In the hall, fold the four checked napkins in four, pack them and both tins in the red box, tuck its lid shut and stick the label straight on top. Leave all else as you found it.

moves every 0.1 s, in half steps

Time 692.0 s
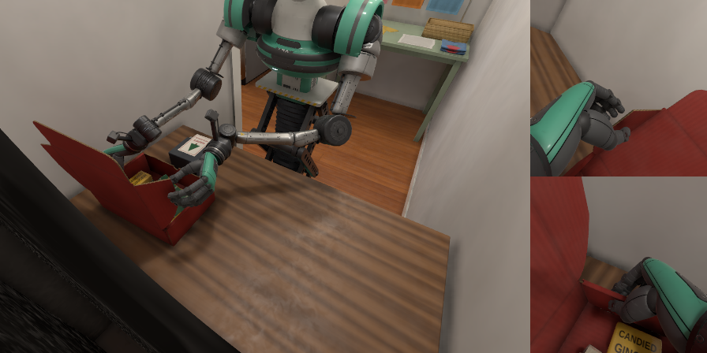C545 R381657398479586454409500540004t515533624i521552626m503553625r487551622l472549609e447618489 L448619355416517449448500585024t515472624i521433625m504433625r488434621l472432609e556619421

Lt500497500i500504500m500504500r500505500l500505500
Lt500497500i500504500m500504500r500505500l500505500
Lt500496500i500504500m500504500r500505500l500505500
Li500504500m500504500r500505500l500505500
Lt500496500i500504500m500504500r500505500l500505500
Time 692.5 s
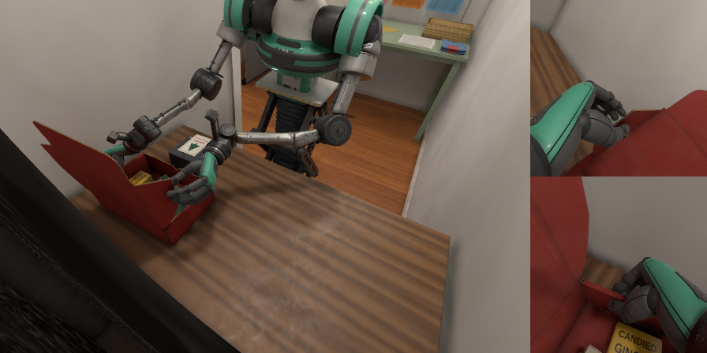C545 R381657398479586454409500541004t515533624i521552626m503553625r487551622l472549609e447618489 L448619355416517449448500585013t516467624i521440625m504440625r488442622l472440609e556619421

Lt499496500i500504500m500504500r500505500l500505500
Lt499496500i500505500m500504500r500505500l500505500
Rt497532486i497479490l499497499 Lt500496500i500505500m500504500
Lt500496500i500505500m500504500
Lt501500500i500504500m500504500
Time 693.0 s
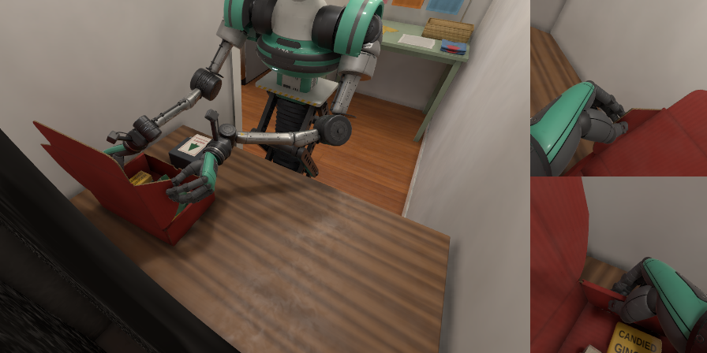C545 R381657398479586454409500541004t515533625i523552626m504553625r487551622l472549609e447618489 L448619355416517449448500585001t515462625i521446626m504446625r487448622l472447609e556619421

Ri496481491r501497499 Lt501494498i500503499m500500499r500501499l501502500
Lt502481493i499509496m500503498r500503499
Lt503469485i498515492m500505496r501504498
Ri495483492 Lt504468484i498517492m501507497
Li500518491r501505498l500501500
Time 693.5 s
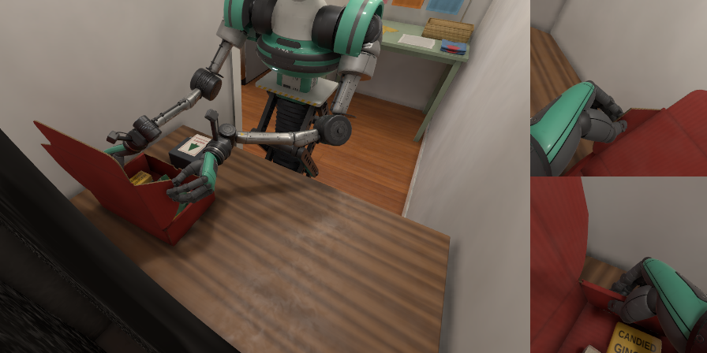C545 R381657398479586454409500541004t516533625i525552626m504553625r488551622l473549609e447618489 L448619355416517449448500585000t515459624i520447625m504447624r488448622l473449609e556619421

Lm501507497
Ri493486494m500499500l499497499 Li496517492
hold
Ri493484493
Ri495480491
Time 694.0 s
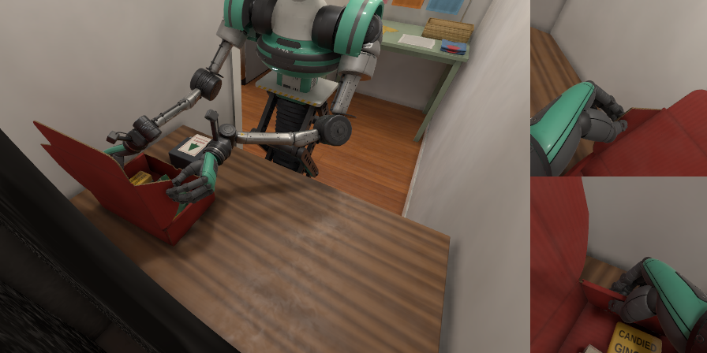C545 R381657398480586454409500541004t516533625i526552626m503553626r487551622l472549609e447618489 L448619355416517449448500585000t515460624i520447625m505448624r487449622l473450609e556619421

hold
Ri493482492
Ri495480490 L501502502498500501500
L503504508498498504500
L505506514499498506500
Ri497478489 L505508514497498507500
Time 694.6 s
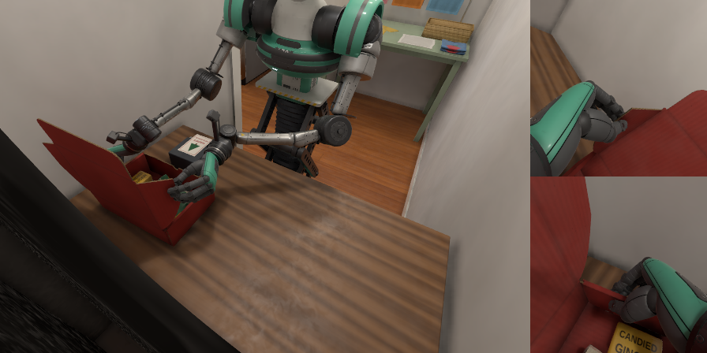C545 R381657398479586454409500541004t514534624i522552626m503553626r487551622l471549609e447618489 L448620356416515448447500585000t515460624i520447625m505447624r487448622l473450609e556619422

L506508513496498505500t503470485m500507496r501506497
L506508513498498504500
Ri498477489m501498499 L505508511499500506500
L502504506499500503500
hold
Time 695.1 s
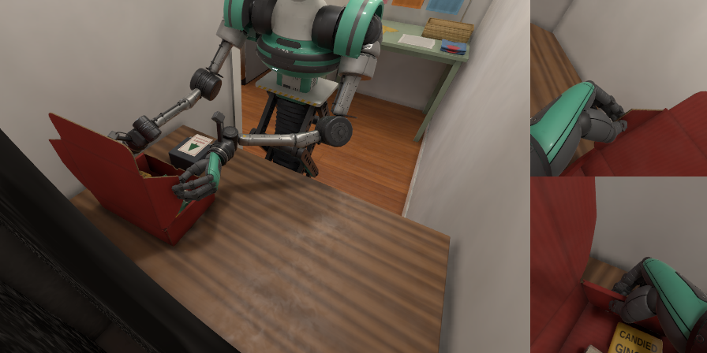C545 R381657398479586454409500540004t514534624i521552626m504553626r487551622l471549609e447617489 L450621359416510447447501585000t515460624i520448625m505447624r487447622l473450609e558621424

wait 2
R499506503t498517494i499488495m500499499r500498499l501499499 Lr502508496
R499504503t500501500i500499500m499500500r500499500l500500501
R499500503t500499500i500501500m500501500r500501500l500501500
R499498503t500499500i500501500m500502500r500502500l499502500 L500502500
Rt499499499i500503500m501503500r500503500l498504500
Rt499499499i500507501m500503500r500503500l500503500
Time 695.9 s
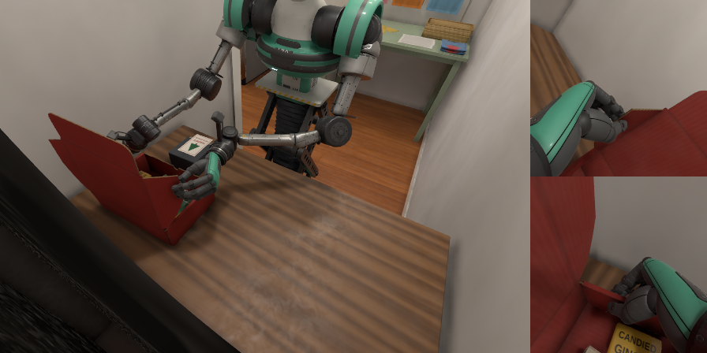C545 R381657398480586454409500541009t515530625i521553626m504555626r487553622l470551610e447618489 L450621359416510447446501584000t515460624i520448625m505447624r488448622l473450609e558621424

Rt500494499i500514499m500509500r500511500l501509500
Rt500489499i500521497m500512499r500515500l501518500
Rt501487500i500518498m500515500r500517500l501520500
Rt500493501i500510500m500511500r500512500l500512500
Rt500499501l501508499
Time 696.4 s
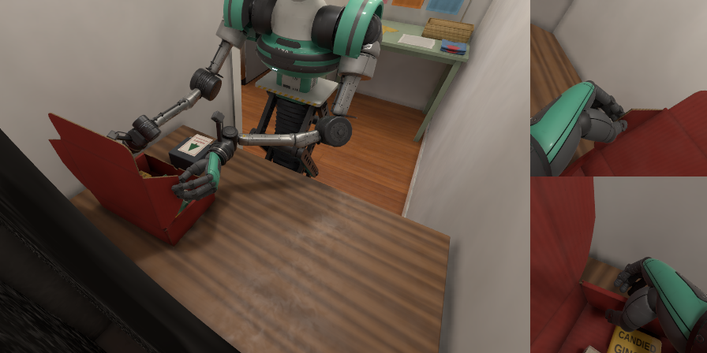C545 R381657398479586454409500541042t515517624i521575625m504572625r487573622l471573610e447618489 L450621359416510447447501584000t515460624i520448625m505447624r488448622l473450609e558621424

Rt500502500
R500496500
R501482502
R503466505
R503458505
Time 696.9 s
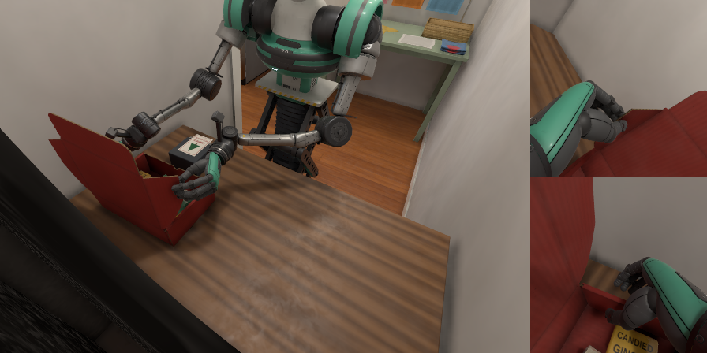C545 R381653399479586454409500541040t515519624i521575626m504574625r487575622l472577609e447618490 L450621359416510447447501584000t515460624i520448625m505447624r488448622l473450609e558621424

R502458506
R502458506
R503460505
R504474502
hold
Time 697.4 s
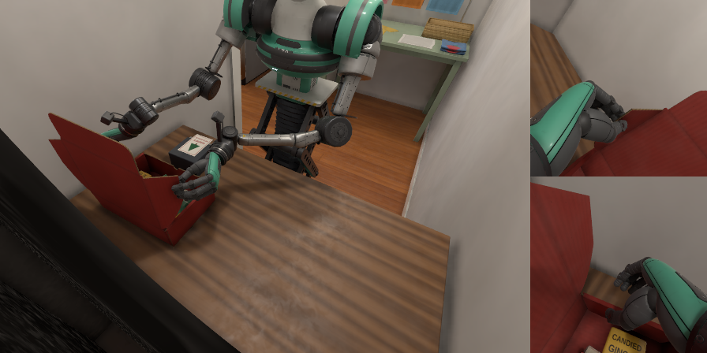C545 R382643400479586454409500541040t515519624i521575626m504574625r487575622l472577609e446618490 L450621359416510447447501584000t515460624i520448625m505447624r488448622l473450609e558621424

hold
R499500498
hold
Re511504495
Re529510485 Lt503471485i499516492
Re541512479
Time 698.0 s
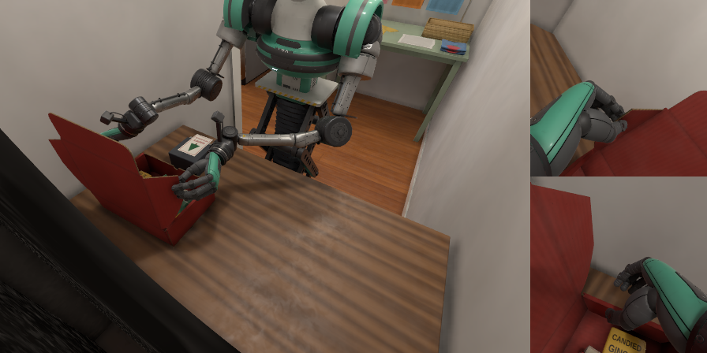C545 R382643400480586454409500541041t515519624i521575626m504574625r487575622l472577609e449618489 L450621359416510447446501584000t516460624i523448625m505447624r488448622l473450609e558621424

Re543510478 Li497514493
Li493511495
hold
Lt502471486i498515493
Li500517492
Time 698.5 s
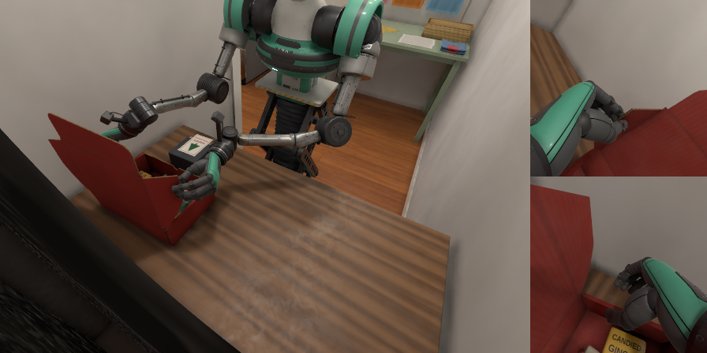C545 R382643400480586454409500541041t515519624i521575626m504574625r487575622l472577609e454620486 L450621359416510447447501585000t516460624i518448625m504447624r488448622l473450609e558621424

hold
R501498502 Lt502471486i503518492
R505482504504490499500
R509464506507478500500e473500524
R510454508509470499500e459496533 Lt501471486i501516493
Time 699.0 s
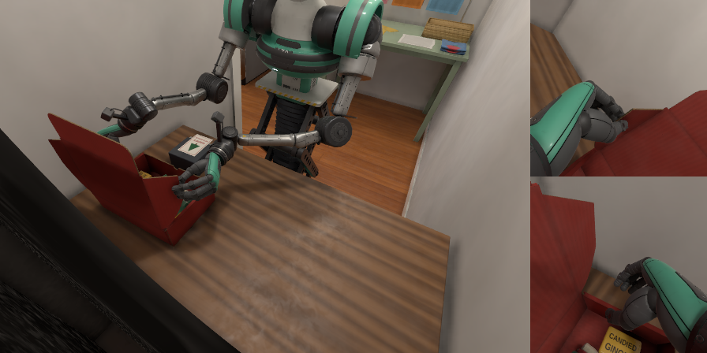C545 R383640400483588455406499534041t515519624i521574626m504574625r487575622l472577609e452620488 L450621359416510447447501585000t516460624i519448625m504448624r488448622l473450609e558621424

R511454509511468498500e463494528
R513454508509468496500
R512454507509470496500 Li503518491
R510454508511470498500
R509454506511470498500
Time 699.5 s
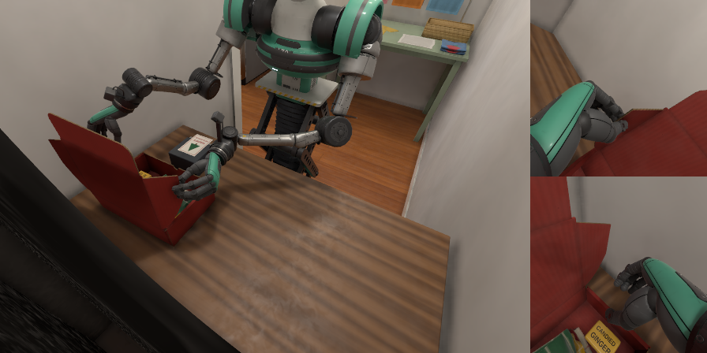C545 R387628403497592460400499506041t515519624i521574626m504574625r487575622l472577609e445618493 L450621359416510447447501584000t516460624i519449625m504448624r488448622l473450609e558621424

R503458501511470502500 Lt500470486i500515493r500507496
R495460496511470505500
R490464492510470508500
R489464491511468509500
R490464492511468509500
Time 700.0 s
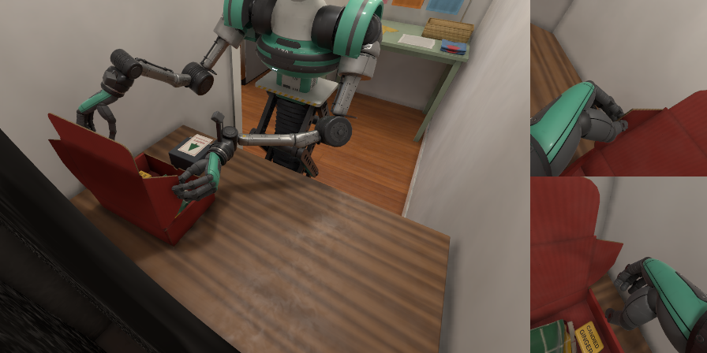C545 R386618402502595470403495478041t515519624i521574626m504574625r487575622l472577609e438613492 L450621359416510447447501585000t516460624i519448625m504448624r487448621l473450609e558621424

R490464492510470510500
R490466492510470510500
R490466492510472508500
R492476496506482505500 Lt499471485i501516492m500507497
hold
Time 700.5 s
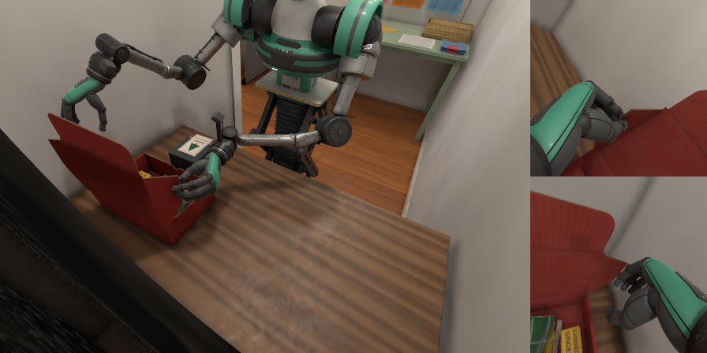C545 R383610401501598479411491454041t515519624i521574626m504574625r487575622l472577609e433607491 L450621359416510447447501585000t515460624i519448625m504448624r487448621l473450609e558621424

R502500499500498500500
hold
hold
R495484496505488504500
R491470494510476508500
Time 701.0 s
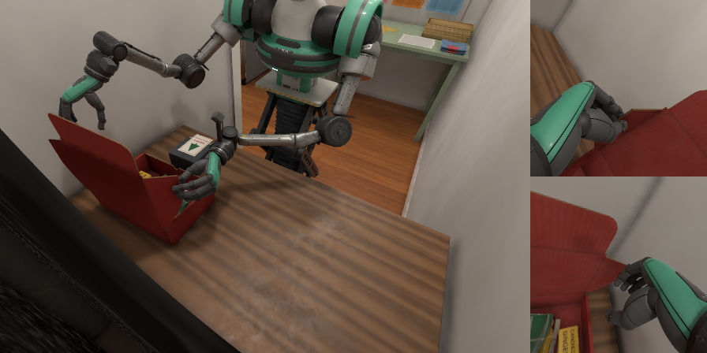C545 R382607400500598481415490448041t515519624i521574626m504574625r487575622l472577609e432606491 L450621359416510447447501585000t515460624i519448625m504448624r487448621l473450609e558621424

R490462492511470509500
R488468489511468509500
R475478478508468509500
R463490467505468507500
R457498462503468505500
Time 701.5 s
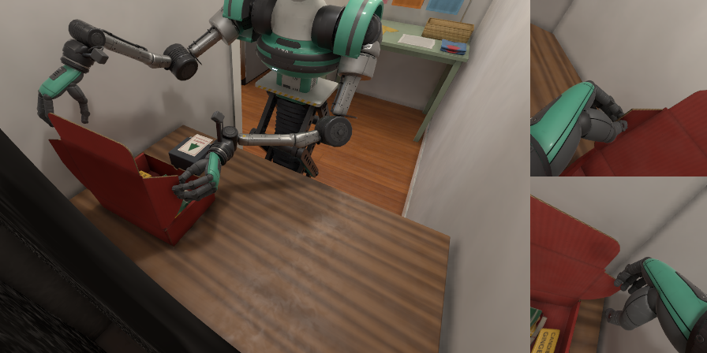C545 R376602395497599489434490425041t515519624i521574626m504574625r487575622l472577609e428596487 L450621359416510447447501585000t515460624i519448625m504448624r487448621l473450609e558621424

R456498460505468507500
R456498460503468508500 Lt498471486r502508496
R460498462503470508500
R474498476501482504500
hold
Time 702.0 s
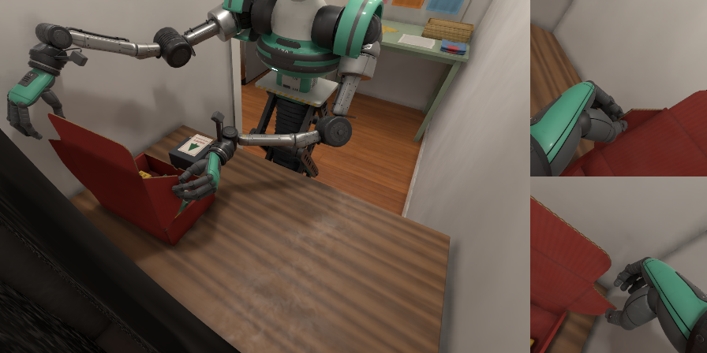C545 R367602387495599491454490412041t515519624i521574626m504574625r487575622l472577609e426581478 L450621359416510447447501585000t515460624i519448625m504448624r487448621l473450609e558621424

R499500498
hold
R500502500
R501512497
R499522496
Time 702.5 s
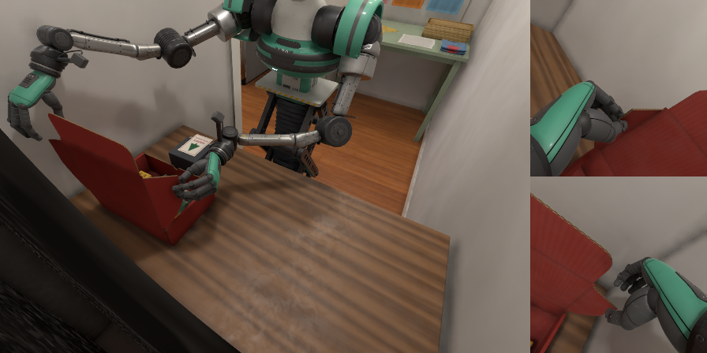C545 R367603387495599491454489412041t515519624i521574626m504574625r487575622l472577609e426582478 L450621359416510447447501585000t515460624i519448625m504448624r487448621l473450609e558621424

R498528494
R498528494
R499528496
R499528496
R498530497
